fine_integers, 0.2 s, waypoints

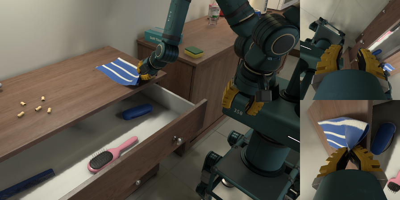R 321 -517 874, 0 -70 -72, 0 72 -70, 1. L 420 -40 1007, 0 -15 -99, 48 -87 13, 37. Camera 917 136 1365, -57 -58 -59, -72 70 1
32135,-51674,87363,40,-29079,11772,94,41977,-4020,100717,29047,7459,-564,3653

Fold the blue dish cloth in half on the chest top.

31997,-53515,89076,31,-29628,10336,129,41947,-4014,100736,29046,7460,-554,3478
